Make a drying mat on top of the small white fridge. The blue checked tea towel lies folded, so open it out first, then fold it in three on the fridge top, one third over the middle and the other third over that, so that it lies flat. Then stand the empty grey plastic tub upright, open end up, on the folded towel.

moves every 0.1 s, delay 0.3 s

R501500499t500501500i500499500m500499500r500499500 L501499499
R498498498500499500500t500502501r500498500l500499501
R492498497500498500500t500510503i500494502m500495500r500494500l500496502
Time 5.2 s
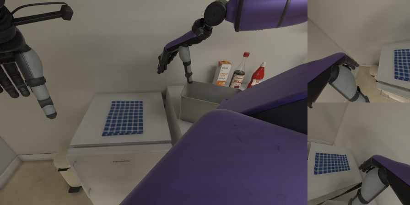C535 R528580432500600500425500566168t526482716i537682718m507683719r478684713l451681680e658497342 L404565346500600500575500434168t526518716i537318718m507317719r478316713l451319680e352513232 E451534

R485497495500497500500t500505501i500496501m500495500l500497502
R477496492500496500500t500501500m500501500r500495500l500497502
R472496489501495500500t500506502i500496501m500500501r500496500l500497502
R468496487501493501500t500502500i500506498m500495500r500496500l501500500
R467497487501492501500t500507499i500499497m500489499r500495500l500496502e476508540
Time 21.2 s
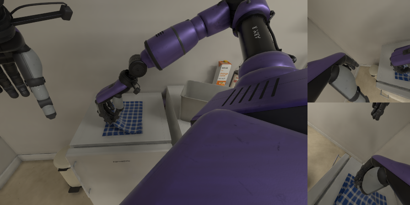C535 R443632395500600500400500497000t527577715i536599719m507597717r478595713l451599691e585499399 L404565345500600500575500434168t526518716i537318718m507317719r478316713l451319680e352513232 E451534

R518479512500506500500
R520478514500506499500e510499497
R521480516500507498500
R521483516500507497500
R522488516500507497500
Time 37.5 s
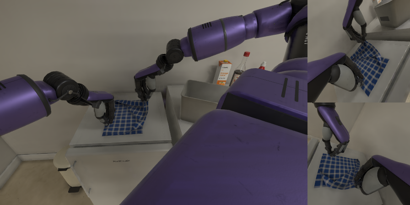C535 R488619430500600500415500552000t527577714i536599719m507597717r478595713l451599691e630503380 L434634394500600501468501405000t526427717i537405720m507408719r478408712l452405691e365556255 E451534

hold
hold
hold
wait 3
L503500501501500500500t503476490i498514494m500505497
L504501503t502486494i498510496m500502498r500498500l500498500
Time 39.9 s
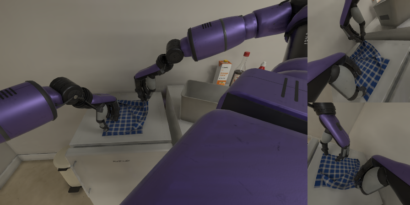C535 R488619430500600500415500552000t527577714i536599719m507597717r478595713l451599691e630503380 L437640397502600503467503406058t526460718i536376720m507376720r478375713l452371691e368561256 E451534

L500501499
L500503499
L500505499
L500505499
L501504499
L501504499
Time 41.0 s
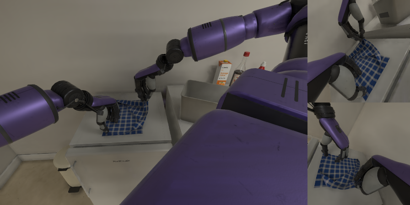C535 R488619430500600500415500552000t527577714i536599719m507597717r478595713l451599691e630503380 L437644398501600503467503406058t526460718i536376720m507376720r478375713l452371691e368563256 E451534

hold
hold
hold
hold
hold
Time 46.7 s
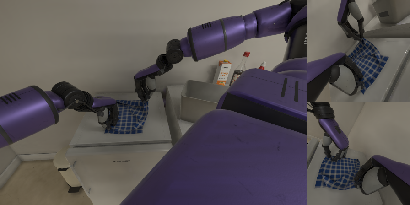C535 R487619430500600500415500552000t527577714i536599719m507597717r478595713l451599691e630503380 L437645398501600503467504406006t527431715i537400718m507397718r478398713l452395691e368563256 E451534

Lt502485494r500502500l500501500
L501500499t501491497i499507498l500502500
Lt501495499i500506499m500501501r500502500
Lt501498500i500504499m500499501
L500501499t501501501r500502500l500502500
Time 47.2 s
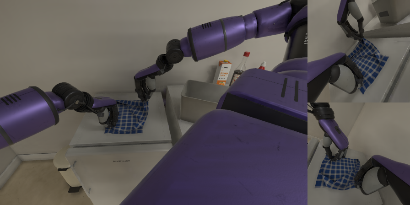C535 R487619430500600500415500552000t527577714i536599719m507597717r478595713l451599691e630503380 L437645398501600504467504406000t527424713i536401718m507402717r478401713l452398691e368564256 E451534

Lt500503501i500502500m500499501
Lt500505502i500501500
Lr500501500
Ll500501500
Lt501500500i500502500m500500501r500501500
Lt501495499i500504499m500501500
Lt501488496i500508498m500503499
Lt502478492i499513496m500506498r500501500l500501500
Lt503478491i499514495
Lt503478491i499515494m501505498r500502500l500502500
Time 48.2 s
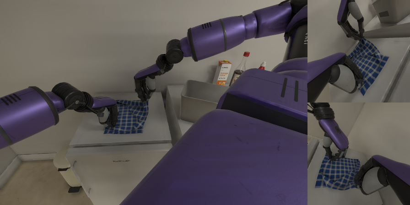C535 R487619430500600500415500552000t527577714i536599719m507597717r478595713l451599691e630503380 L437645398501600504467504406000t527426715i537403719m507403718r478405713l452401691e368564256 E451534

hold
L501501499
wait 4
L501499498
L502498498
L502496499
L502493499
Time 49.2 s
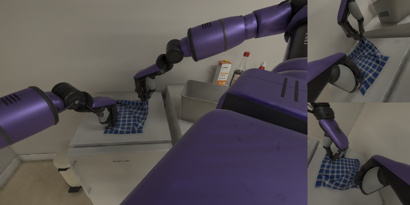C535 R487619430500600500415500552000t527577714i536599719m507597717r478595713l451599691e630503380 L437645398501600504467504406000t527423714i538403719m508405717r478407713l451403691e368564256 E451534

L501490499
L502489499t502483493
L502490499
L502490500
L501490500499500500500
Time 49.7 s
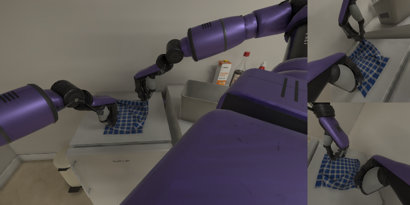C535 R487619430500600500415500552000t527577714i536599719m507597717r478595713l451599691e630503380 L437642398501600504467504406000t527420713i537406718m508405717r478407713l451403691e368562256 E451534

L500489499
L501489499
L501489499
L502490499
L502490499500499500500
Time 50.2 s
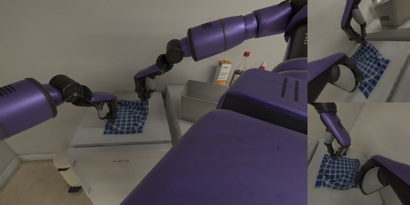C535 R487619430500600500415500552000t527577714i536599719m507597717r478595713l451599691e630503380 L437636398501600503467503406000t527420713i537406718m508405717r478407713l451403691e368559257 E451534

L502491499
L501492500
L501494500
L501495500
L501497499
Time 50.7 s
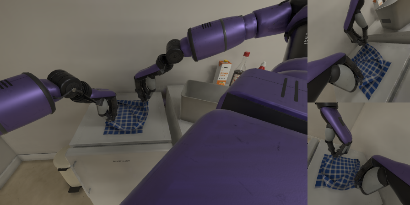C535 R487619430500600500415500552000t527577714i536599719m507597717r478595713l451599691e630503380 L438632398501600503468503405000t527420713i537406718m508405717r478407713l451403691e368556257 E451534

hold
hold
hold
L501499499500499500500
hold
E503496
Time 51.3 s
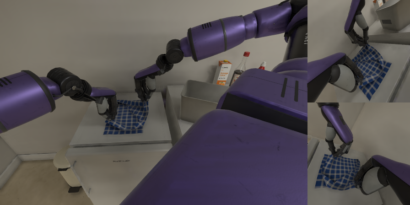C535 R487619430500600500415500552000t527577714i536599719m507597717r478595713l451599691e630503380 L438631399501600503468503405000t527420713i537406718m508405717r478407713l451403691e369556257 E451534

E516476
E535448
E551424
E554418
E542436
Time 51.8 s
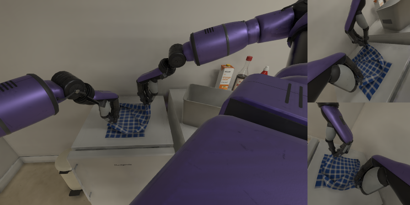C532 R494620430500600500416500555000t527577714i536599719m507597717r478595713l451599691e635504375 L443632400501600503466503406000t527420713i537406718m508405717r478407713l451403691e370557261 E453532

hold
hold
hold
hold
hold
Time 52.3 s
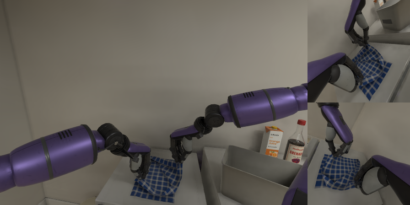C513 R540628425500600500431500572000t527577714i536599719m507597717r478595713l451599691e665512340 L483640407502600502446503416000t527420713i537406718m508405717r478407713l451403691e381565288 E466512

hold
R502498498 L500498498
R504495499500501500500 L498495498
R507492499 L496490498501498500500
R509487501499502501500 L493483499501497500500
R511485502499503501500 L491478498500496500500
R512481504499504501500 L490474498500496500500
R513480504499504500500 L488472497500495501500
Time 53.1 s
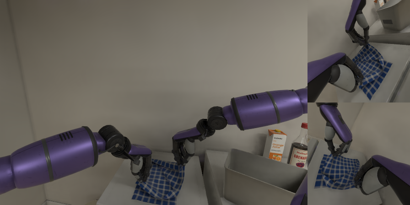C513 R542626425499600500432500573000t527577714i536599719m507597717r478595713l451599691e667512337 L483638407502600503447504415000t527420713i537406718m508405717r478407713l451403691e379562287 E466512

R512478504498504500500 L486471496500495501500
R512478505498505500500 L488471496500495500500
R510478506498505501500 L488473496500495500500
R508477506498505501500 L488473496500495500500
R507477506498504501500 L490471496500495500500
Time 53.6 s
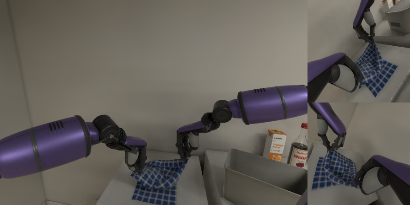C513 R547616427496600498438499578000t527577714i536599719m507597717r478595713l451599691e670510331 L476624406502600505455505411000t527420713i537406718m508405717r478407713l451403691e374553285 E466512

R505477506499504501500 L492471496500496500500
R504477507499505501500e488493513 L493471496499496501500
R503475508499505502500 L493472495499495501500
R500473509499504502500 L493470495500495500500e501478496
R500474509499505502500 L494470494501496500500e500473494
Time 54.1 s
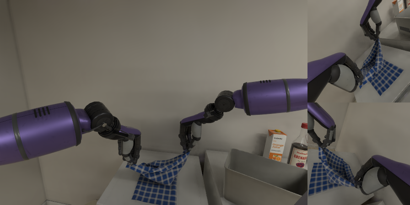C513 R550605431492600495445500583000t527577714i536599719m507597718r478595713l451599691e670508329 L470609405502600507464507407000t527420713i537406718m508405717r478407713l451403691e370544282 E466512

R497474510500505503500 L494468494501496500500
R494474510500505504500 L494469493500495500500
R493473511500505504500 L494471495500495500500
R492473513501505504500e479487516 L495471496501496500500
R490473512501505504500 L495471495501496500500
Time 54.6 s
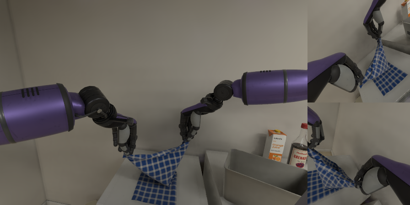C513 R548593436487599493452500588000t527577714i536599719m507597718r478595713l451599691e669507330 L467595403503600508472508405000t527420713i537406718m508405717r478407713l451403691e368532278 E466512

R489473510501505505500 L495471493501496499500
R489473512501505505500 L495470493501496499500
R488473512501505505500 L495471493500496500500
R487473512502505505500e476482514 L495471494500496500500
R486473511502505506500 L495472494501496499500
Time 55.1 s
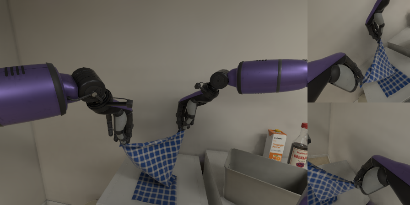C513 R542577444479598493461498592000t527577714i536599719m507597718r478595713l451599691e663501333 L463578401504599511481512402000t527420713i537406718m508405717r478407713l451403691e366522273 E466512

R486473510502505506500 L495471494501496499500
R486473510502505505500 L495472494501496500500
R486472510502505505500 L495472494501496500500
R486473510502505505500 L495473494501497499500
R485474509502505505500e474483511 L494473494502497499500
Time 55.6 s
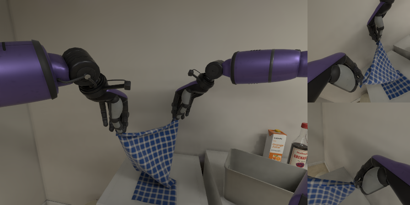C513 R534565451472596495468496595000t527577714i536599719m507597718r478595713l451599691e657495334 L460565398505599514489514402000t527420713i537406718m508405717r478407713l451403691e366515270 E466512

R486477507502505505500 L494476496502497500500
R492486503 L497484497
R499495500
hold
hold
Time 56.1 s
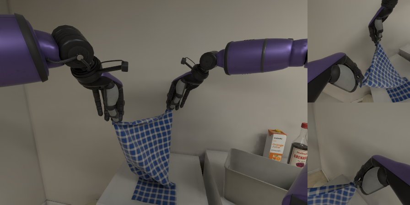C513 R525551456465594498477493597000t526578714i536599719m507597718r478595713l451599691e650488335 L457551396506598517496518402000t527420713i537406718m508405717r478407713l451403691e365508266 E466512

hold
R495488502500502503500 L497488497501498499500
R489478506500504504500 L495478496502497499500
R486474507501504504500 L494473495502497499500
R485476505501504503500e470483512 L494476494502497499500
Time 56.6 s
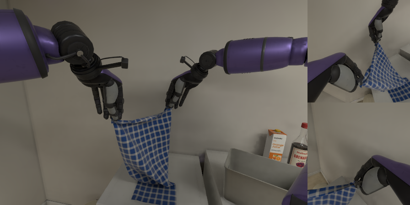C513 R524550457463593499478492597000t526578714i536599719m507597718r478595713l451599691e650487335 L457550396505598517496517402000t527420713i537406718m508405717r478407713l451403691e366507265 E466512

R486478506501504504500 L494477496502497499500
R485478507502504504500 L494477497502497500500
R485477508502505505500 L494477497502497500500
R484476507502505505500 L495476495502497499500
R484477507502504505500e474497518 L495475495502497499500
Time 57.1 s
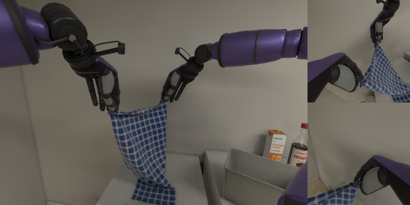C513 R516538462457590502486491599000t526578714i536599719m507597718r478595713l451599691e641480336 L453537395506597522502522402000t527420713i537406718m508405717r478407713l451403691e365501261 E466512

R484477507502504504500e476500521 L495477496502498500500
R484478508502504504500 L495479498502498500500
R482477509502504505500e475501523 L494478498502498500500
R480479506502503505500 L492477496503497500500
R481480507502503505500e474502522 L493477496503497499500
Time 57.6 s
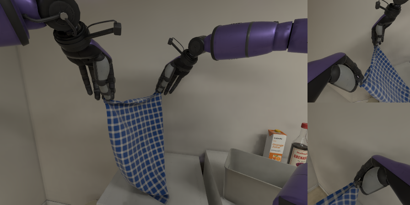C513 R507527467452587506493489599000t526578714i536599719m507597718r478595713l451599691e635478338 L450525394507597525507525403000t527420713i537406718m508405717r478407713l451403691e365497258 E466512

R480479506502504506500e474503522 L495479496503498499500
R480478506502504505500e474505523 L494479496503498500500
R480479505502503505500e474505523 L494479496502498500500m500505498
R480478504502503505500e474506523 L494478496503498499500
R480479505502503505500e473506522 L494479497503498499500
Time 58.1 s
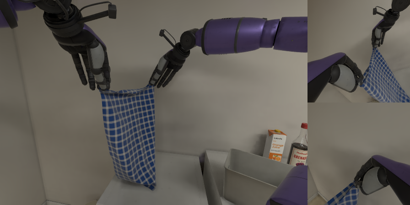C513 R495515472445583511502487599000t526578714i536599719m507597718r478595713l451599691e626477345 L446513393507595531512530405000t527420713i537406718m508405717r478407713l451403691e364492253 E466512

R479479505503503505500e472506523 L494481497503498500500
R478478506503503505500e471506522 L494481497503498500500
R479479506502503505500 L494481497503498499500
R478480505502503506500e468505520 L493481497503498499500
R476480505503503506500e468507521 L492481498503499500500
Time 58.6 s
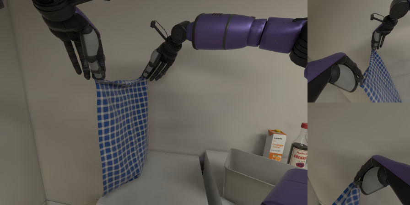C513 R483503476441579517508485599000t526578714i536599719m507597718r478595713l451599691e619479351 L442502393506593536517535408000t527420713i537406718m507405718r478407713l451403691e364489250 E466512

R476482504503503505500e467508522 L493481498503499500500
R476483503503503505500e466507520 L494482498503499499500
R478485502502503505500e468508519 L495483498504499499500
R481487501502502505500e470509519 L496486498503499500500
R486490501 L497489499502499500500
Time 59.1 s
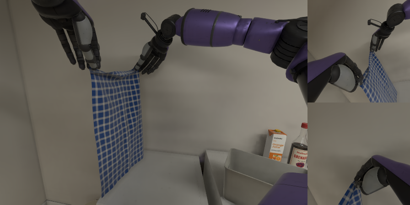C513 R470493480436574522515484598000t526578714i536599719m507597718r478595713l451599691e608480357 L438493393507591541520539410000t527420713i537406718m507405718r478407713l451403691e363487247 E466512

R493493501502501503500 L498493499501499500500
R497495500
L500498498501500500500
hold
hold
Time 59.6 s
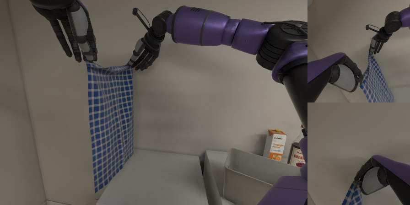C513 R462487482433570526519483597000t526578714i536599719m507597718r478595713l451599691e603480359 L435487393507589545521542412000t527420713i537406718m507405718r478407713l451403691e363486246 E466512

hold
hold
hold
hold
hold
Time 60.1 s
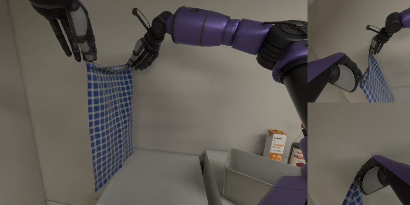C513 R461487482433569526519483597000t526578714i536599719m507597718r478595713l451599691e603480359 L435487393507589545521543412000t527420713i537406718m507405718r478407713l451403691e362486245 E466512

hold
hold
hold
hold
hold
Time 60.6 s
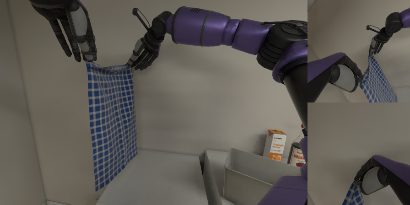C513 R461487482433569526519483597000t526578714i536599719m507597718r478595713l451599691e603480359 L435487393507589545521543412000t527420713i537406718m507405718r478407713l451403691e362486246 E466512

hold
hold
hold
hold
hold
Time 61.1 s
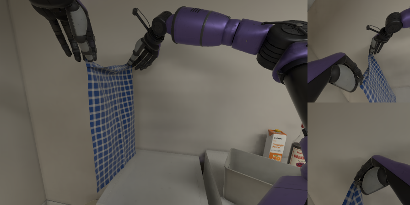C513 R461487482433569526519483597000t526578714i536599719m507597718r478595713l451599691e603480359 L435487393507589545521543412000t527420713i537406718m507405718r478407713l451403691e362486246 E466512

hold
hold
hold
hold
hold
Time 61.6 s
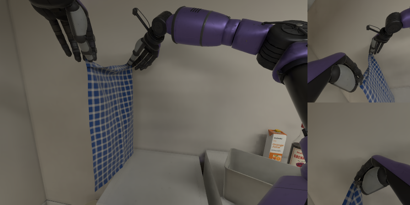C513 R461487482433569526519483597000t526578714i536599719m507597718r478595713l451599691e603480359 L435487393507589545521543412000t527420713i537406718m507405718r478407713l451403691e362486246 E466512

hold
hold
hold
hold
hold
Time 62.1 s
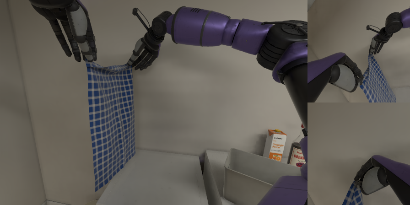C513 R461487482433569526519483597000t526578714i536599719m507597718r478595713l451599691e603480359 L435487393507589545521543412000t527420713i537406718m507405718r478407713l451403691e362486246 E466512

hold
hold
hold
hold
hold
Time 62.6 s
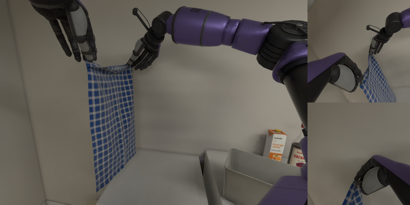C513 R461487482433569526519483597000t526578714i536599719m507597718r478595713l451599691e603480359 L435487393507589545521543412000t527420713i537406718m507405718r478407713l451403691e362486246 E466512

hold
hold
hold
R496500501502500501500 L496500500
R489502503504499502500e481514519 L490501502
R480505506506497503500e479521525 L482503505499499500500
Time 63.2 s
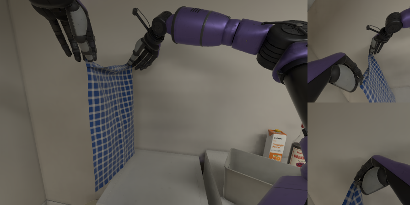C513 R461487482433569526519483597000t526578714i536599719m507597718r478595713l451599691e603480359 L435487393507589545521543412000t527420713i537406718m507405718r478407713l451403691e362486246 E466512

R474507510508497504500 L477505508498499500500
R469510513509496506500 L474507509498500500500
R468511512510496507500 L472509508498500500500
R471514509509496507500e476523523 L475512507498499500500
R476516506508497506500e479530527 L480514507498499500500
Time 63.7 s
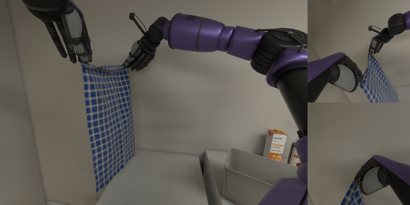C513 R452489486429564530516474595000t526578714i536599719m507597718r478595713l451599691e599485365 L427489396506590543522541411000t527420713i537406718m507405718r478407713l451403691e360489246 E466512

R486518506505499505500 L488515505
R493518505503499504500 L494516504498499501500
R498519501 L498519501497499501500
R501522499500501501500e487517514 L501521500497500501500
R502528501498502501500 L502526500497501501500
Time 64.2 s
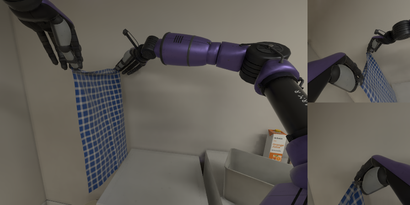C513 R438497492423554533514463592000t526578714i536599719m507597718r478595713l451599691e596494372 L416497400506592540522538410000t527419713i537405718m507405718r478407713l451403691e356494247 E466512

R500533500 L502530501497501501500
R501537501498501500500 L502534501496501501500
R502539501497501500500 L504536501496502500500
R502538501497501500500 L504536500496503500500
R501539500497501500500 L502536499496503500500e496520512
